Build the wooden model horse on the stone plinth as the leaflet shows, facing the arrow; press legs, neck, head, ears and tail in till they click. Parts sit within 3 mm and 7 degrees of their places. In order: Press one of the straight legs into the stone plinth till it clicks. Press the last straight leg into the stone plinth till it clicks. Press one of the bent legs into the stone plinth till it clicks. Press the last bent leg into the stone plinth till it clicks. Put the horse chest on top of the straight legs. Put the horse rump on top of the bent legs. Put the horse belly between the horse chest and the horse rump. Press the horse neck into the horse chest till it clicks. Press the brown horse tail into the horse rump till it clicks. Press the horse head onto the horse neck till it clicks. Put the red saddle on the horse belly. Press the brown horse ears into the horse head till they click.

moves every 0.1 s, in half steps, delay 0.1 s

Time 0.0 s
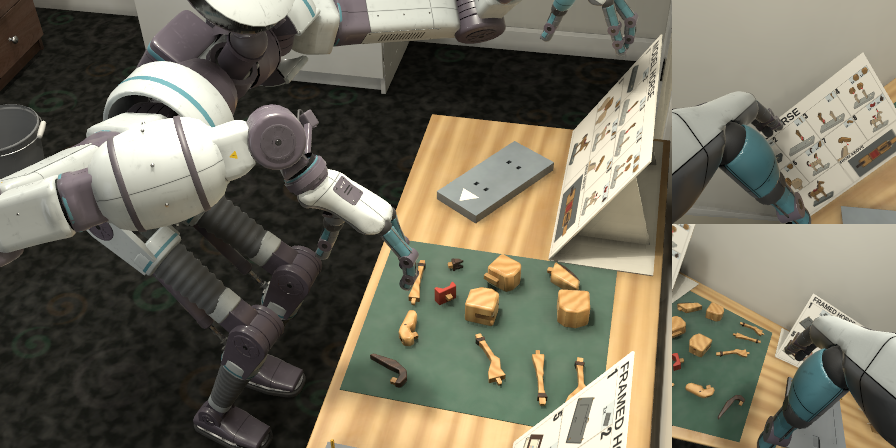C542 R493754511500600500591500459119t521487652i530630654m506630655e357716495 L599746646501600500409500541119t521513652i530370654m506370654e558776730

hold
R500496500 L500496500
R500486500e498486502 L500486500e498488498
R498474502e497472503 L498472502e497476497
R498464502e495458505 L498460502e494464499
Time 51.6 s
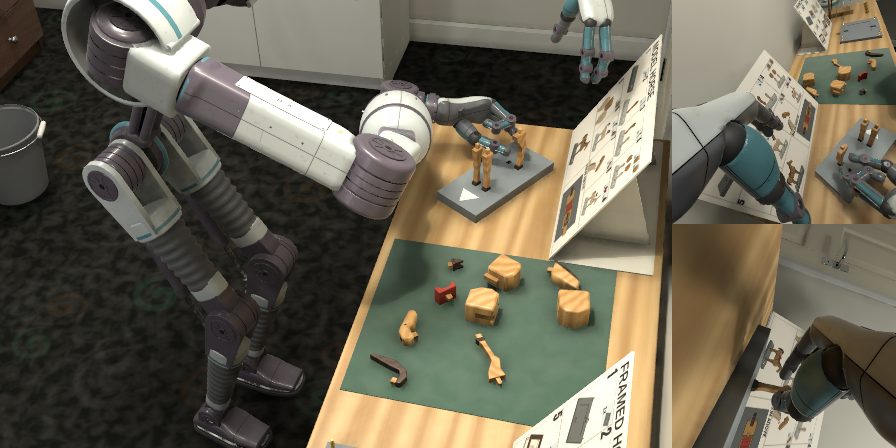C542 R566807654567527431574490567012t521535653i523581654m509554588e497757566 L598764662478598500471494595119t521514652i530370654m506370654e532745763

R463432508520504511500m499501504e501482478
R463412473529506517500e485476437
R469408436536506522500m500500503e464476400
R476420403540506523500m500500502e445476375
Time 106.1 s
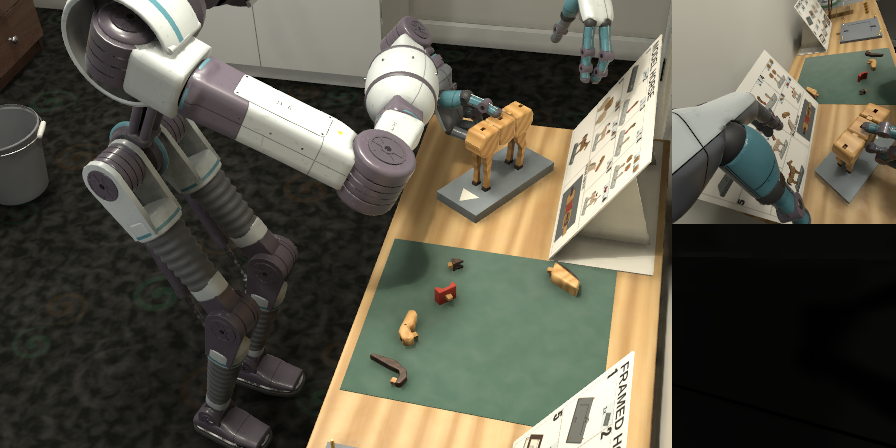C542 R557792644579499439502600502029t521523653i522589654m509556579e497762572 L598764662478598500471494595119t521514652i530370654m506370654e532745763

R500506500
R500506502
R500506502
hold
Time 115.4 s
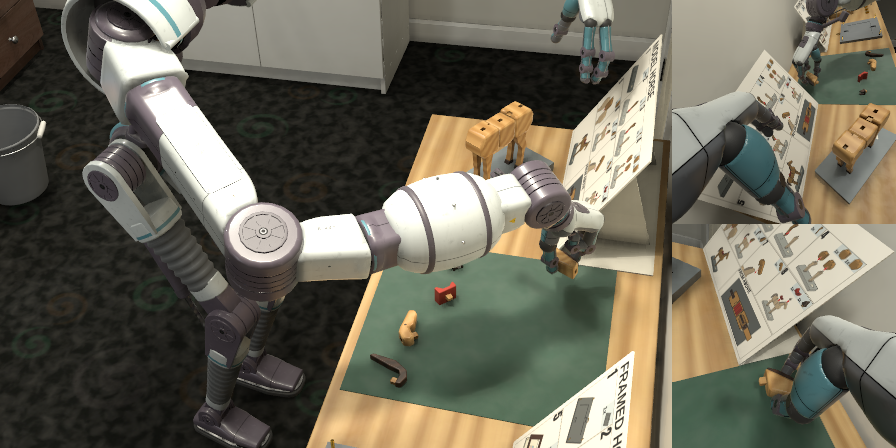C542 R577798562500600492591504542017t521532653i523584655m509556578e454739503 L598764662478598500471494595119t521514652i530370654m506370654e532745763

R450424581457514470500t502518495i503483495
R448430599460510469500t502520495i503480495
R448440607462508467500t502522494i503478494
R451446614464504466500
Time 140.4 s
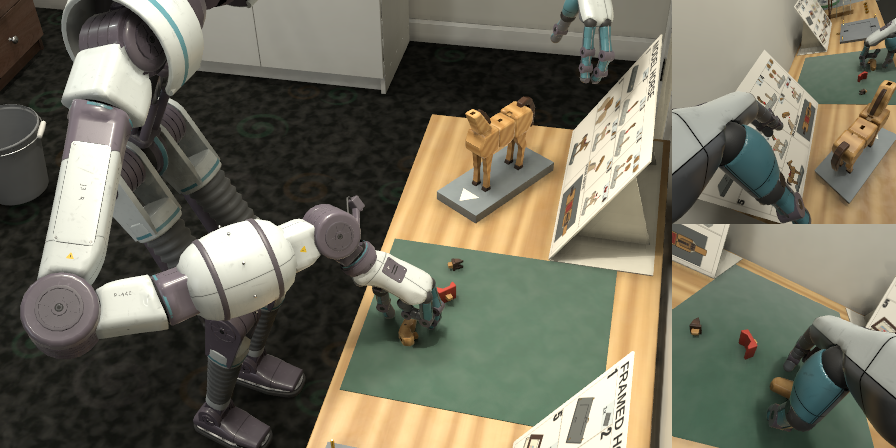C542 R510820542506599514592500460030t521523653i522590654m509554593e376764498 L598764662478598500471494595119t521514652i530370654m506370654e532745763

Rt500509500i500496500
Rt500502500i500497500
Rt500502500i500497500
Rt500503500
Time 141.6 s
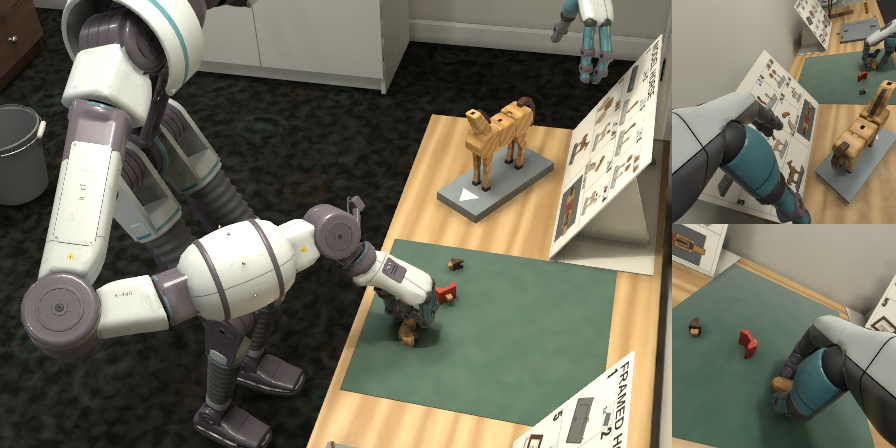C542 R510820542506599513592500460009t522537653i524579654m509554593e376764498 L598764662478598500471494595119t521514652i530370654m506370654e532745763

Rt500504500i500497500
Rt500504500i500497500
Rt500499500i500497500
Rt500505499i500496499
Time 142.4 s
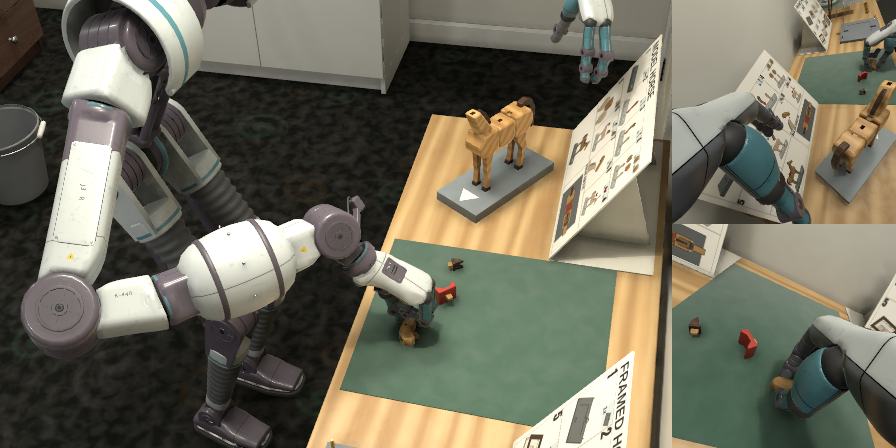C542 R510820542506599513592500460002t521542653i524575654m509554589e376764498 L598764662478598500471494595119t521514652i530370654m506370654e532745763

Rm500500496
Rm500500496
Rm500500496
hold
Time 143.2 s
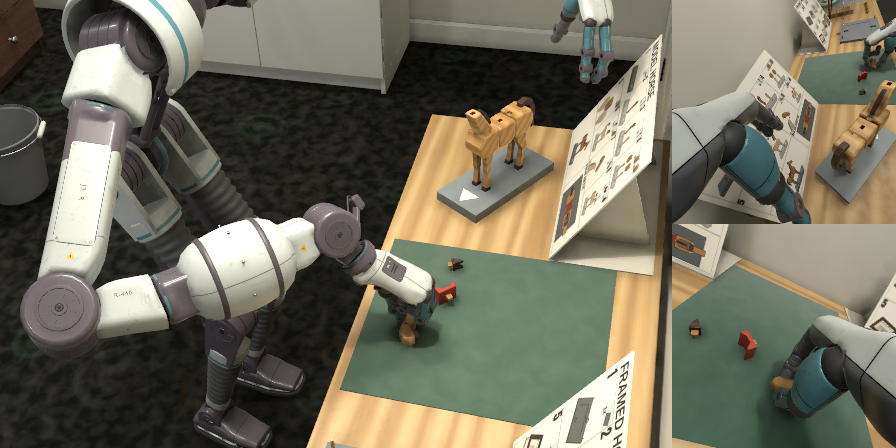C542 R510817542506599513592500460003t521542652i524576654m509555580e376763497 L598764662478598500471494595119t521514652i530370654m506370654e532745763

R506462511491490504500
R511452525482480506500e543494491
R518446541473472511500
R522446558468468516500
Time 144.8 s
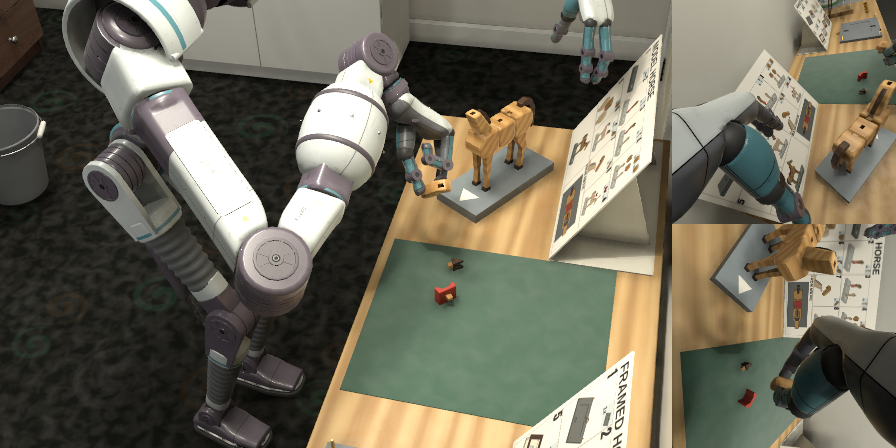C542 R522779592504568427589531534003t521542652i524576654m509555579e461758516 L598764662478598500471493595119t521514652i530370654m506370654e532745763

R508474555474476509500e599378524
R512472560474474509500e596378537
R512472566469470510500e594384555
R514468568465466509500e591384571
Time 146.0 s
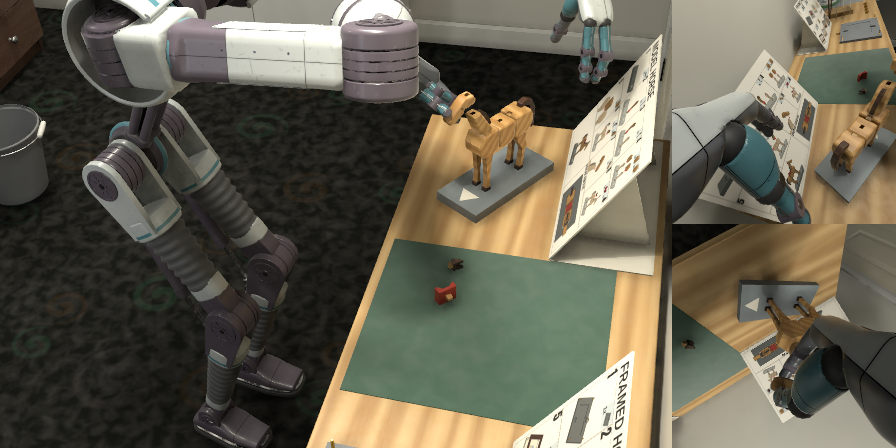C542 R534768623555515418552571548003t521542652i524576654m509555579e502692554 L598764662478598500471494595119t521514652i530370654m506370654e532745763

R513514497493490503500
hold
hold
hold
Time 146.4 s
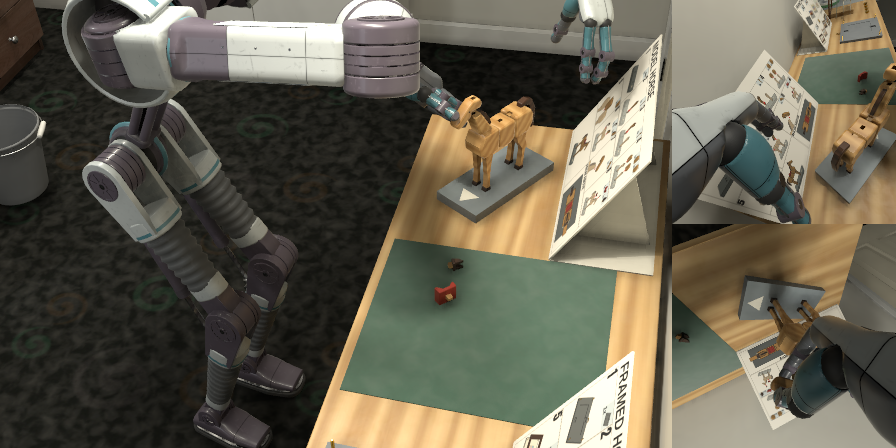C542 R536769623558513420549573547003t521542652i524576654m509555579e502692554 L598764662478598500471494595119t521514652i530370654m506370654e532745763

R500502500500498498500
R500502500501496494500
R498504500501496494500
R498508500501498496500
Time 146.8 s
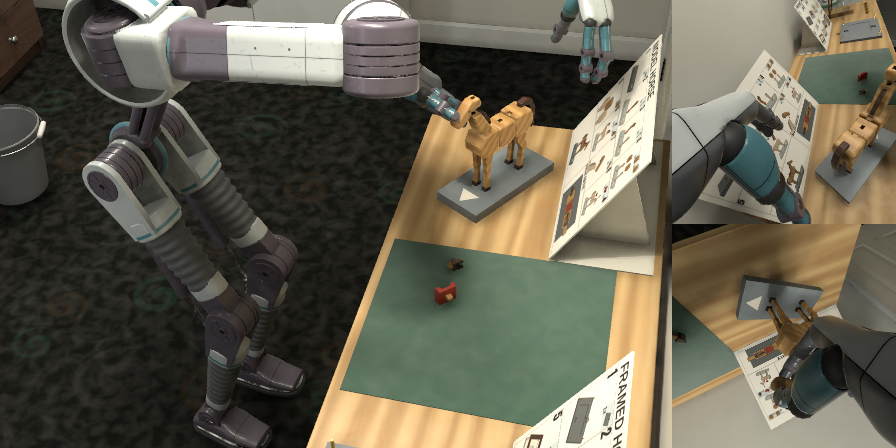C542 R536770623560512421550571549003t521542652i524576654m509555579e502692554 L598764662478598500471494595119t521514652i530370654m506370654e532745763

R500510500
R502510500t505525491m500501499
R500510500
R500510500
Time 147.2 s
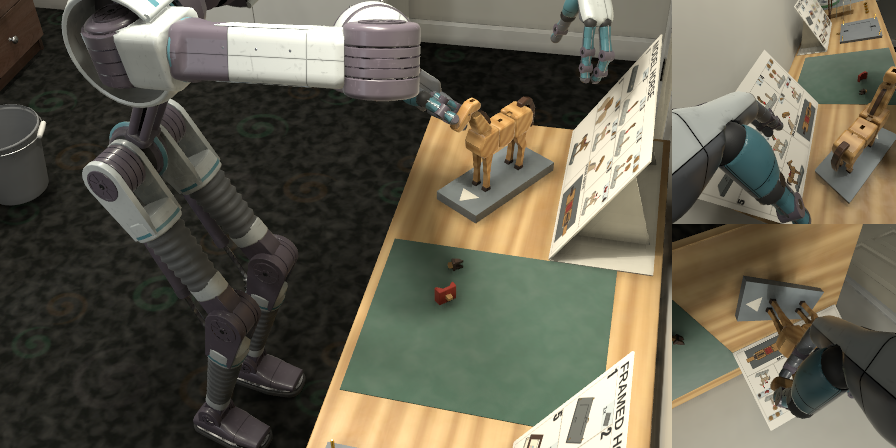C542 R536772623560512421550571549003t521542652i524576654m509556579e503694554 L598764662478598500471494595119t521514652i530370654m506370654e532745763

R500510500
R500508500
R500506500
R500506500
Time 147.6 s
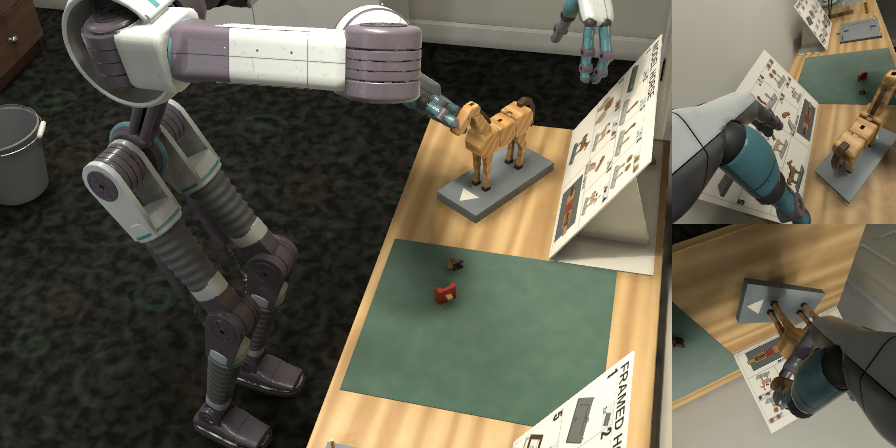C542 R536774623561511421550571549003t522542653i524575654m509556579e503695555 L598764662478598500471494595119t521514652i530370654m506370654e532745763

R500506502
R500506502
hold
hold
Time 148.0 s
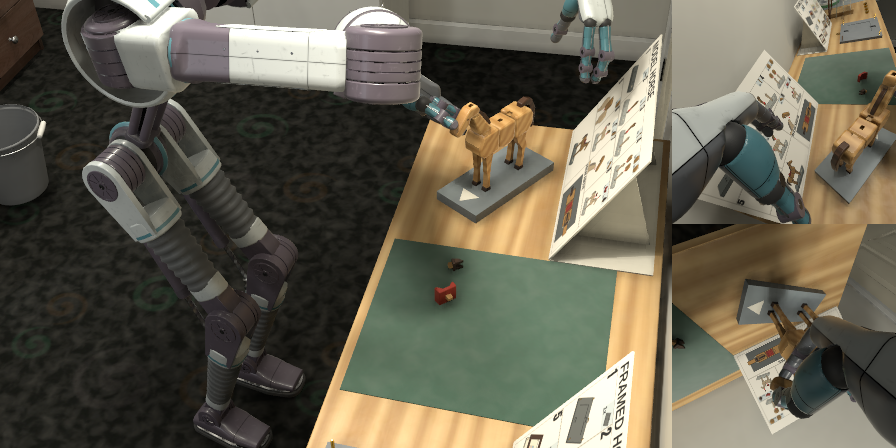C542 R536774623560511421551571549004t522541653i524575654m509556579e503696555 L598764662478598500471494595119t521514652i530370654m506370654e532745763

Rt503525491i504478491
R502502500t502512497i502489497
Rt501500500i500501500
Rt500499500
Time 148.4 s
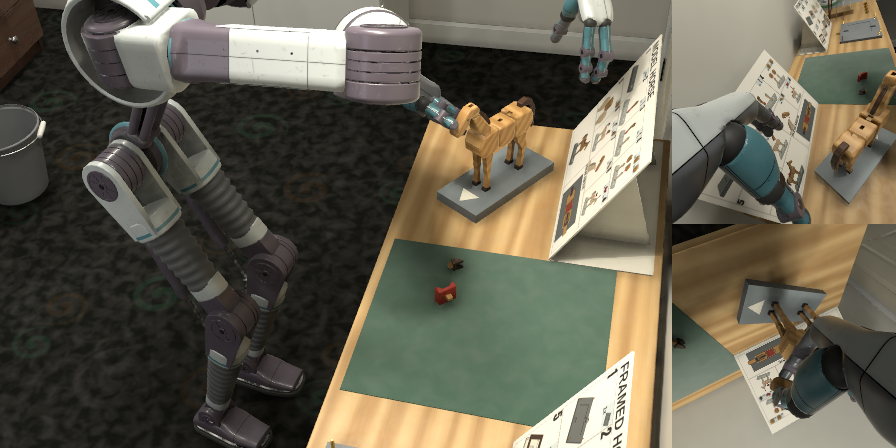C542 R536774623561511421551571549006t522539653i524576654m509556579e503696555 L598764662478598500471494595119t521514652i530370654m506370654e532745763

R500500502
Rt500501499i499501500
R499498504t501500499i500502500
R494498511t500496499i499506500m500500501
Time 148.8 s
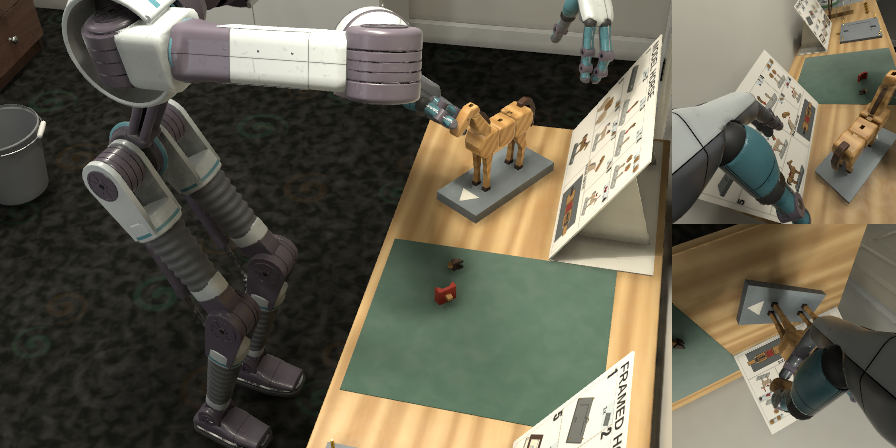C542 R536774624561512421550571549009t522538653i524577654m509556579e503696555 L598764662478598500471494595119t521514652i530370654m506370654e532745763

R486496519t500493500i499507500m500499506
R480494528m500500507e512500529
R475494529500498502500t500497501m499500507
R473492521495490513500m499500504
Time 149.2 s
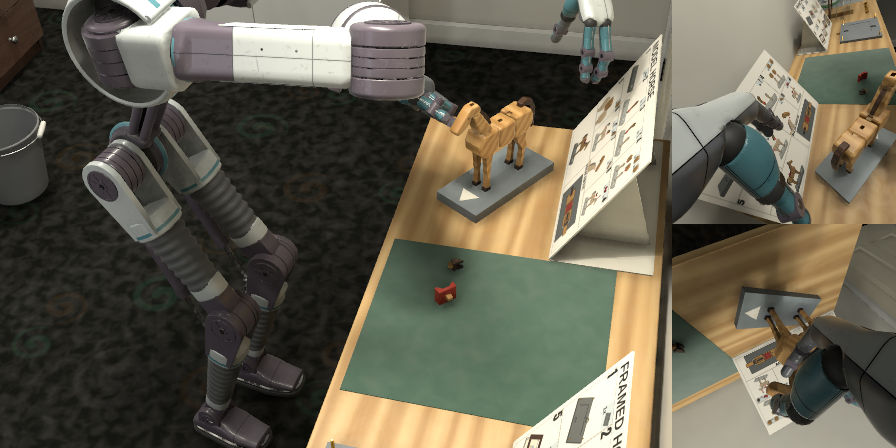C542 R532773629561512422550571550018t522531653i523584654m509556585e505696560 L598764662478598500471494595119t521514652i530370654m506370654e532745763

R471494504492482529500m500500503
R475498482490476539500m500500503
R479508463488474545500
R484512450488472546500i500500501m500500503
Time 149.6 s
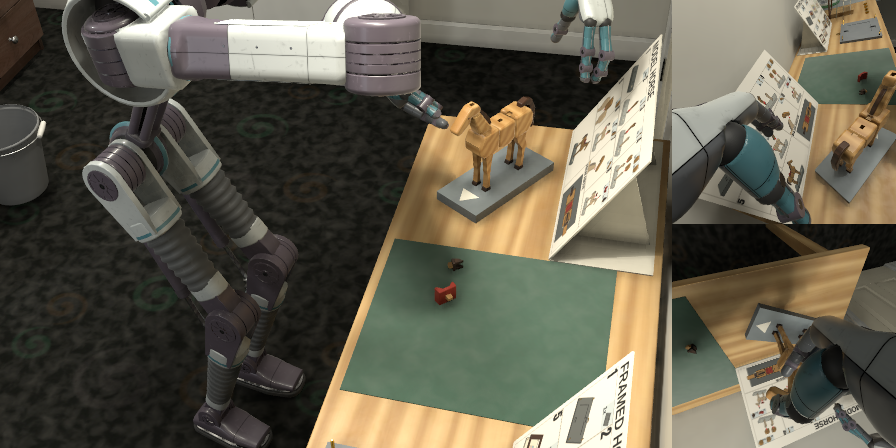C542 R527774627569522431521584549018t522532653i523584654m509555589e501691552 L598764662478598500471494595119t521514652i530370654m506370654e532745763

R488514442488472546500
R491516439488472546500m500500502
R494520435490472547500m500500502
R497522430490470547500m500499502e443468432
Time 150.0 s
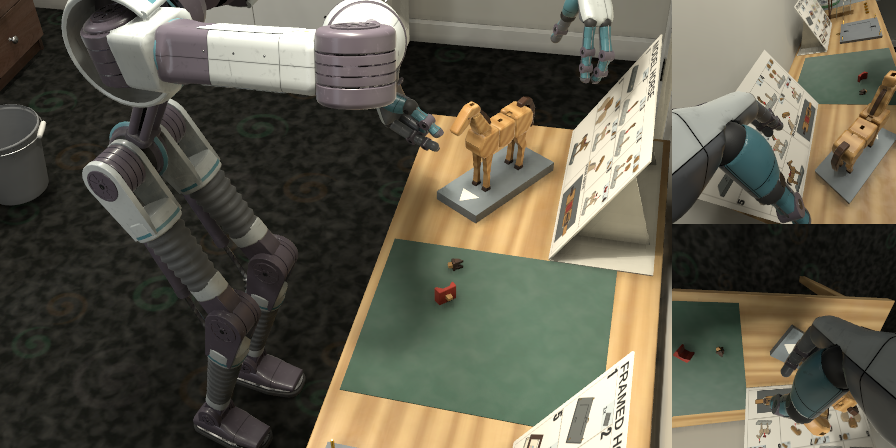C542 R524779613572543445477589540018t522532653i523584655m509555592e490685536 L598764662478598500471494595119t521514652i530370654m506370654e532745763

R498522426488470545500e447474441
R500522426488470545500e453482451
R500526426488468545500e457490454
R503526423488468545500e463492463
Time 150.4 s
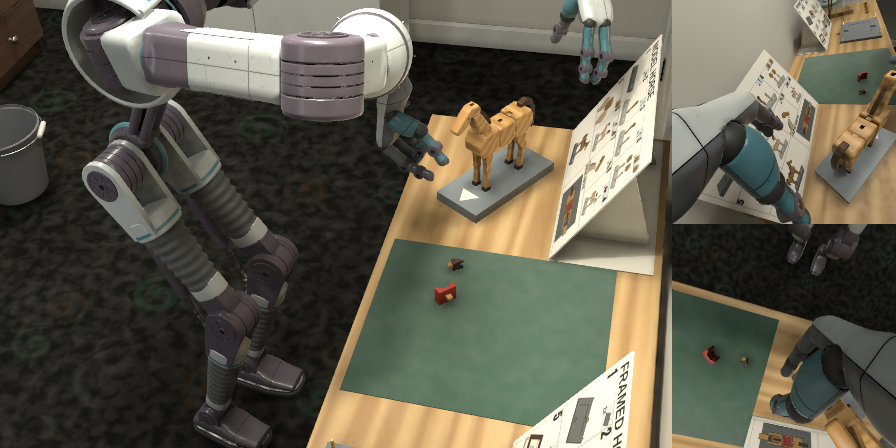C542 R524784598568560458443579522017t522532653i523584655m509554593e480680524 L598763662478598500471494595119t521514652i530370654m506370654e532745763

R503528423488468545500e470496469
R504532423488468545500e481504482
R507532422488468545500
R507532422489468543500
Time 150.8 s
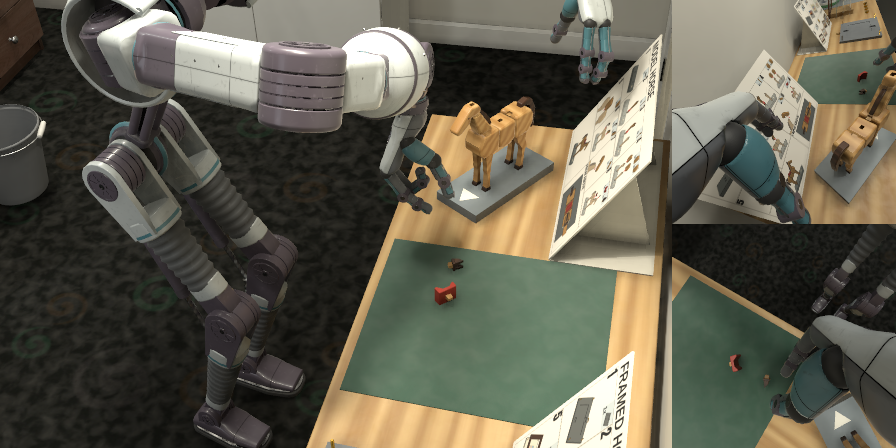C542 R525790584557575467420560501017t522532653i523584655m509554593e475680519 L599763662478598500471494595119t521514652i530370654m506370654e532744763

R504540423489468543500
R508538426487468540500
R508540428487468540500e518516512
R508542436488470536500e518526510
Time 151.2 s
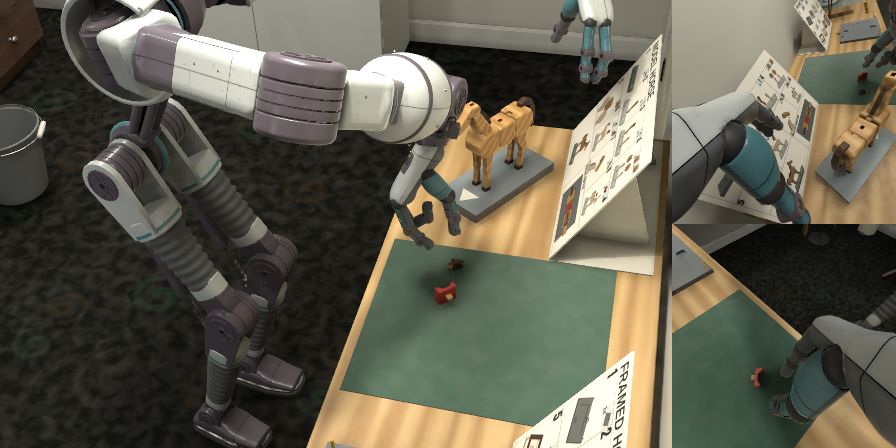C542 R525801566537589473408530473017t522532653i523584655m509554593e475684518 L598764662478598500471494595119t521514652i530370654m506370654e532745763

R507542448491474533500e514552501
R509542461492478527500e517550506
R502548474491484521500e522542513
R503528488494490511500
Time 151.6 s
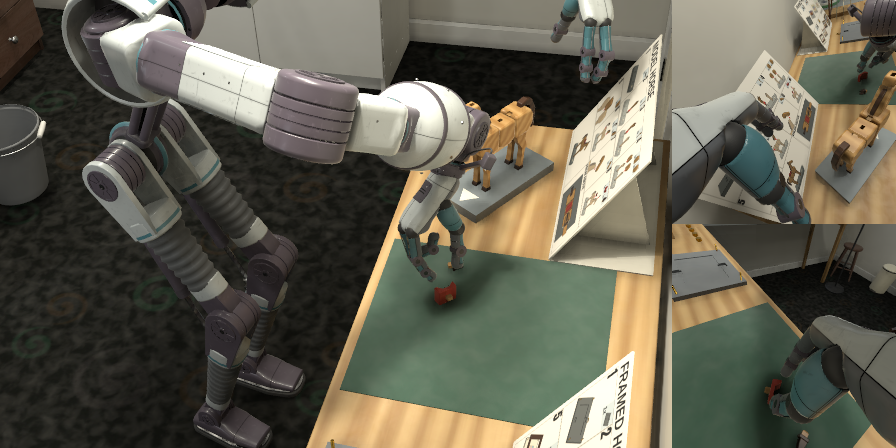C542 R526810559524593473409511459017t522532653i523584655m509554593e479694519 L598764662478598500471494595119t521514652i530370654m506370654e532745763

hold
hold
R498500500
hold
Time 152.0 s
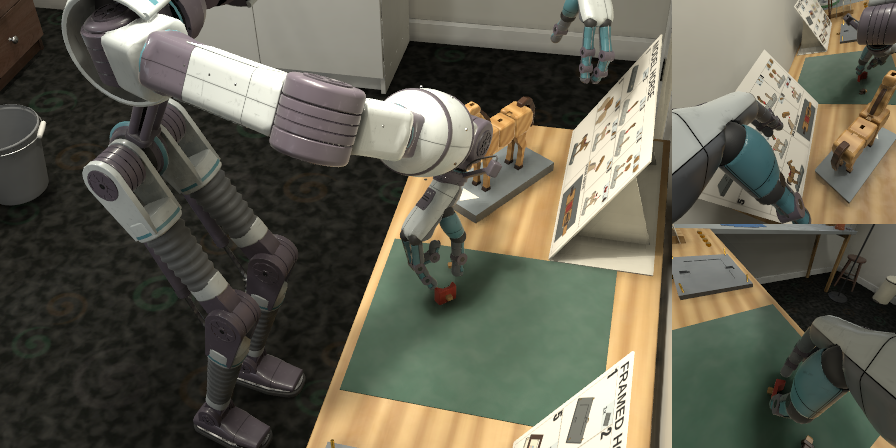C542 R526810559524593472410510458017t522532653i523584655m509554593e479694520 L598764662478598500471494595119t521514652i530370654m506370654e532745763

hold
R502502500
R502502498
hold
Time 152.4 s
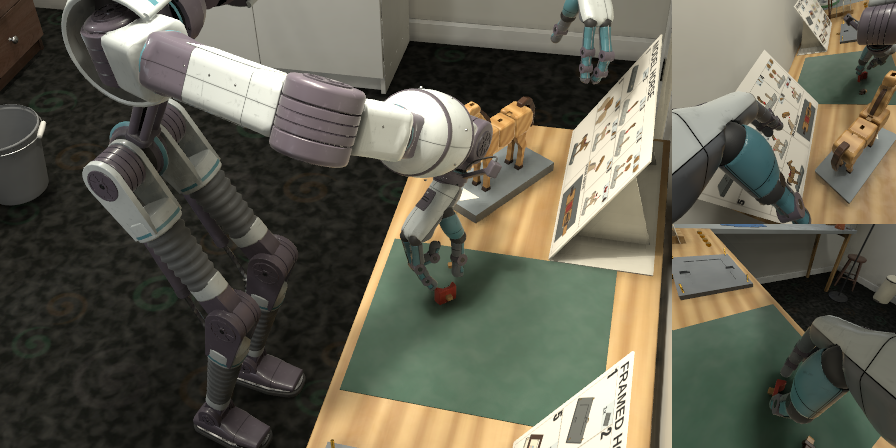C542 R526811559524593472410511458017t522532653i523584655m509554593e479695520 L598764662478598500471494595119t521514652i530370654m506370654e532745763

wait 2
Rt500498500i500502500
Rt500494500i499506500
Rt500491500i499509500
Rt500491500i499509500
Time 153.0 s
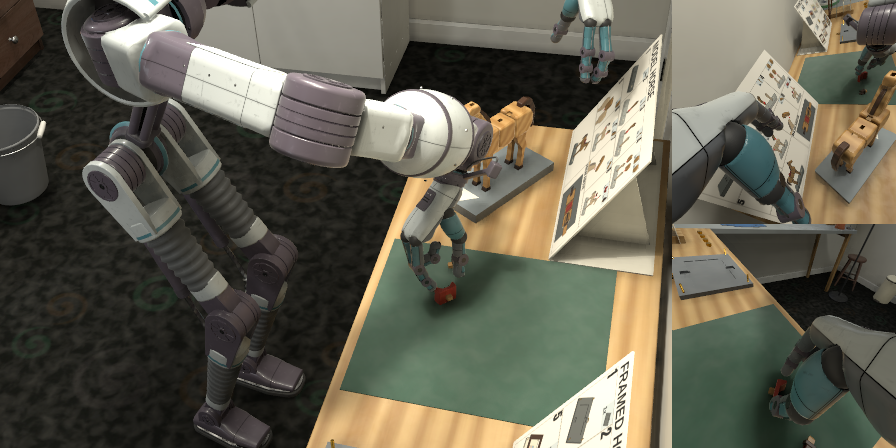C542 R526811559524593472410511458025t522526654i522590655m509554593e479695520 L598764662478598500471494595119t521514652i530370654m506370654e532745763

hold
hold
hold
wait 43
R500504500
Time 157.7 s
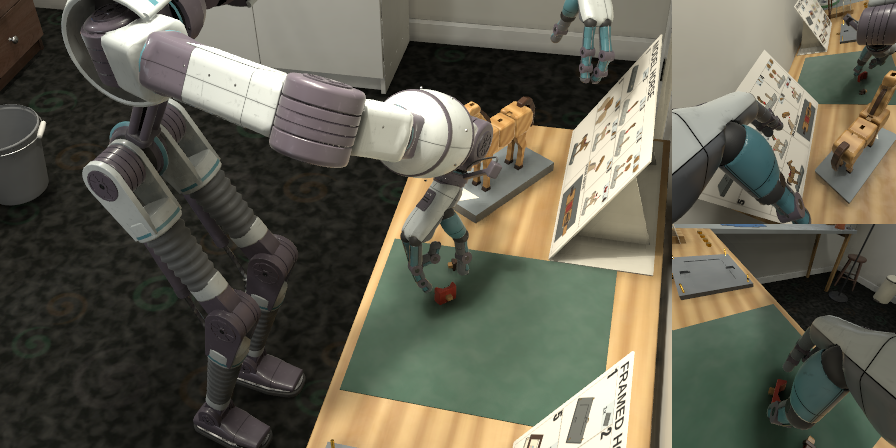C542 R526811559524593472410511458033t521521653i522595655m509554593e479695520 L598764662478598500471494595119t521514652i530370654m506370654e532745763

R500512500
R500520500500498500500
R500522500
R500518500500498500500
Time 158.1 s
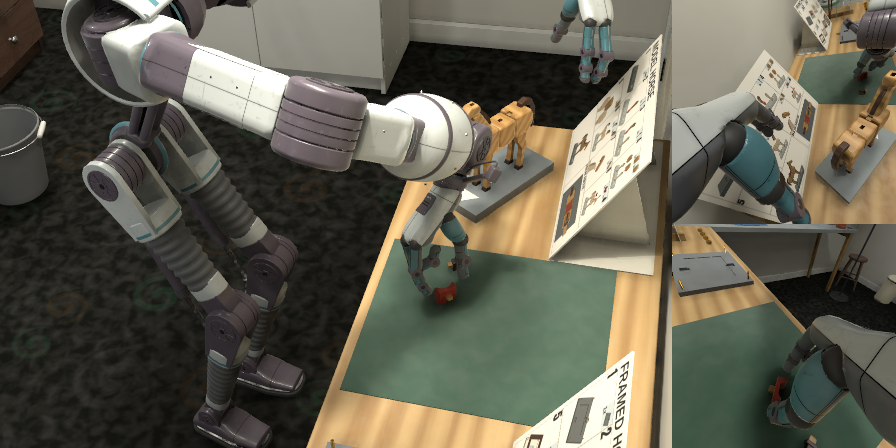C542 R526814559524593472410511457033t521521653i522595655m509554593e480697520 L598764662478598500471494595119t521514652i530370654m506370654e532745763

R498514500500498500500
R498510500
R500506500
hold
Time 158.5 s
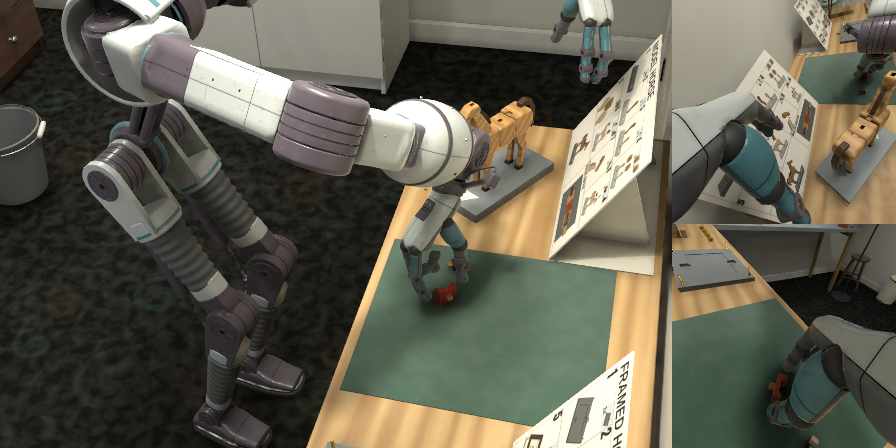C542 R526816559524593473411511457033t521521653i522595655m509554593e480699520 L598764662478598500471494595119t521514652i530370654m506370654e532745763

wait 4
R500498502
hold
hold
hold
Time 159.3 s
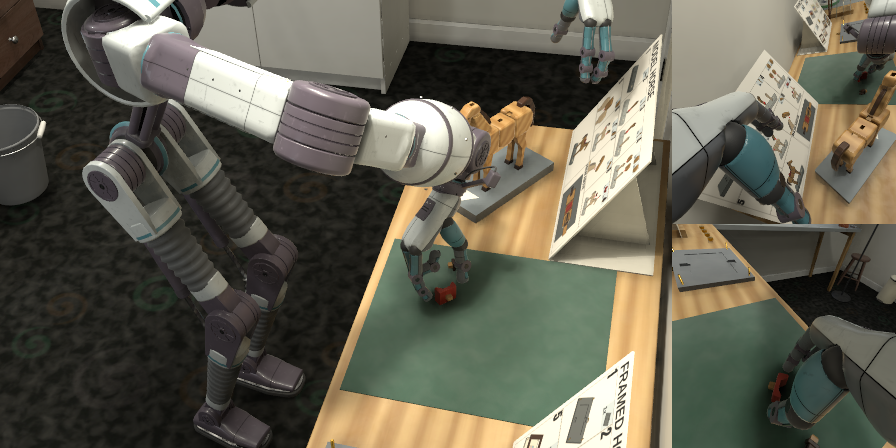C542 R526816559524593473411511457033t521521653i522595655m509554593e481698520 L598764662478598500471494595119t521514652i530370654m506370654e532745763

Rt500506500i500494500
Rt500507500i501493500
Rt500507500i501493500
Rt500505500i501492500
Rt500504500i501493500
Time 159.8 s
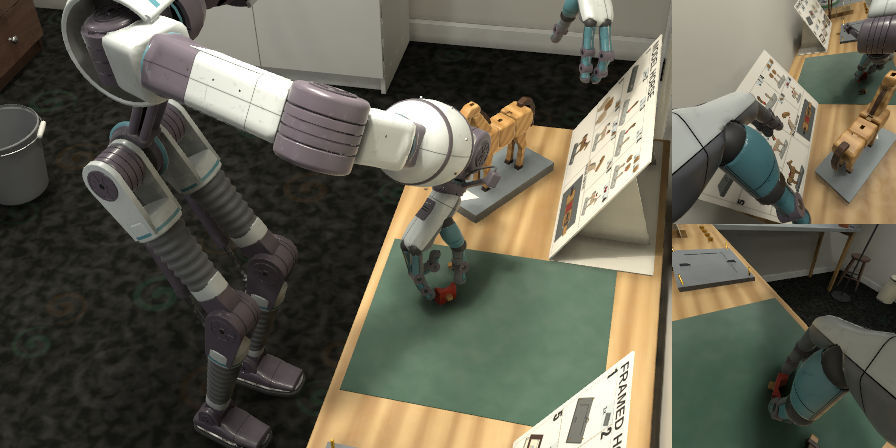C542 R526816559524593473411511457022t522528654i523587655m509554593e481698520 L598764662478598500471494595119t521514652i530370654m506370654e532745763

Rt500504500i501493500
Rt500503499i500495499
Rt500508498i500492497m500500497
Rt501512497i502488496m500499496
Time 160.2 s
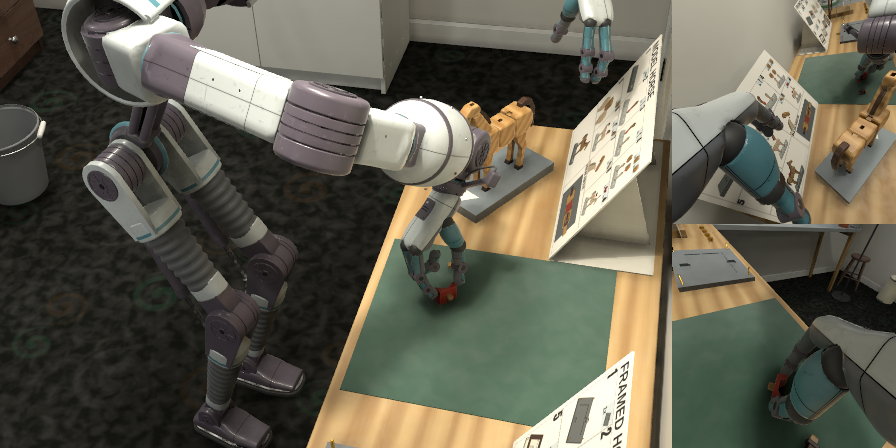C542 R526816559524593473411511457020t521529653i523584655m509554591e481698520 L598764662478598500471494595119t521514652i530370654m506370654e532745763

Rt501513497i502488497
Rm500500496
Rm500500496
Rm500500496
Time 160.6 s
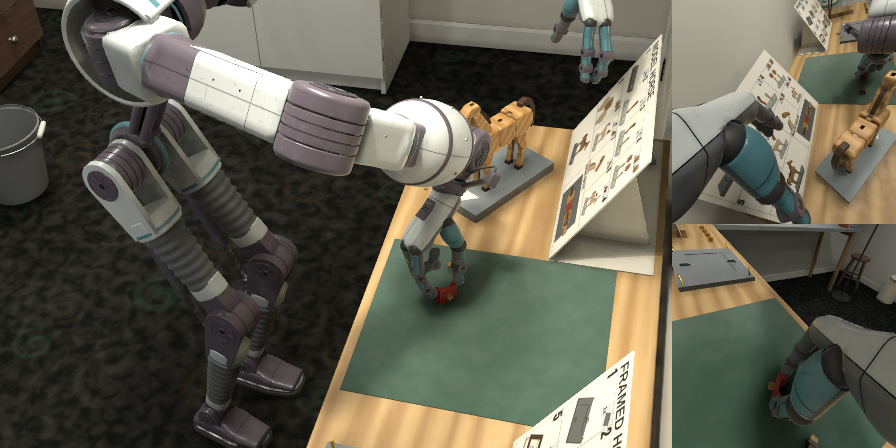C542 R526816559524593473411511457018t522530653i523584655m509554586e481698520 L598764662478598500471494595119t521514652i530370654m506370654e532745763

Rm500500496
hold
R500498500m500500496
R500494500
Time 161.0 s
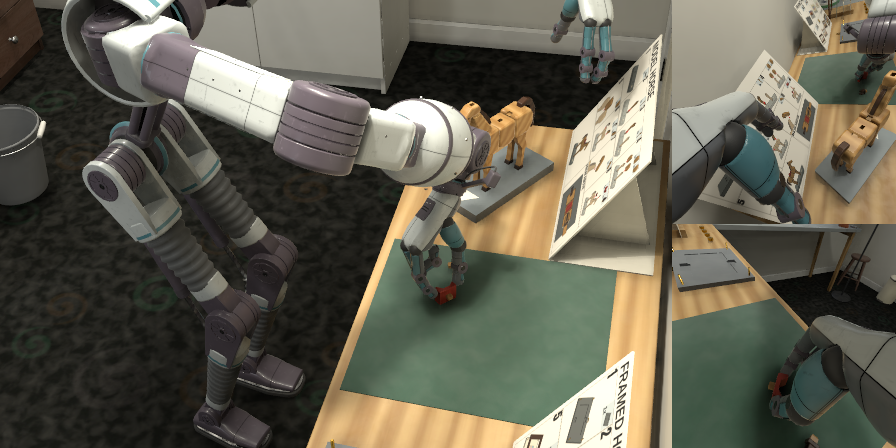C542 R526816559524593473411511457019t522530653i523584655m509554582e480698520 L598764662478598500471494595119t521514652i530370654m506370654e532745763

R500488500m500501497
R498480500
R496474507503506495500e490480492
R492468519507516487500m500501499e481478484
